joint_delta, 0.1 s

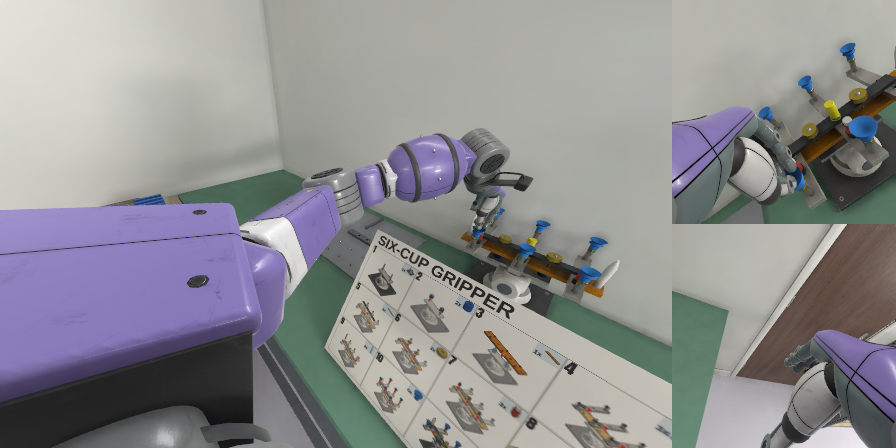R joints 45 110 21 99 103 -91 23, 380 -438 476, 0 0 -100, 98 -18 0, 96, tips 15 -12 123, 21 106 124, 4 106 125, -13 107 122. L joints 106 49 -65 72 58 -71 33, 673 345 220, 3 1 -100, -98 -20 -3, 3, tips 15 -38 123, 23 -56 124, 6 -56 124, -10 -40 66. Torso joints 432. Base. Head 63 32. Camera 126 80 517, 39 76 -52, 89 -45 0

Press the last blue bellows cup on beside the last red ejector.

R496502501499501502500500t500500500 L491501499500497508502497t501497499i500501500m500502499r500500498 B500500500 E499500
